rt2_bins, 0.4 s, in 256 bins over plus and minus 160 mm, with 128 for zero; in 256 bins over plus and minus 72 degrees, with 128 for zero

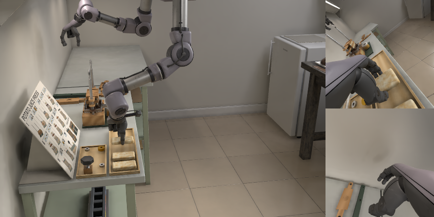R 458 -406 328, -1 0 -100, 87 -50 -1, 66, tips 15 6 124, 24 87 126, 5 87 126, -11 40 66, -27 37 59. L 308 297 57, 0 0 -100, 11 99 0, 43, tips 15 -18 124, 23 -75 125, 5 -75 125, -12 -42 56, -28 -39 52. Base. Camera 504 1699 757, -24 -90 -37, -96 27 -2

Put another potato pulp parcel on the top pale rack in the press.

0 128 128 128 128 128 128 79 128 128 128 128 128 128 128 128 128 128 128 128 128 128 128 128 128 143 128 128 128 182 128 128 128 128 128 128 128 128 128 128 127 127 128 128 128 128 128 128
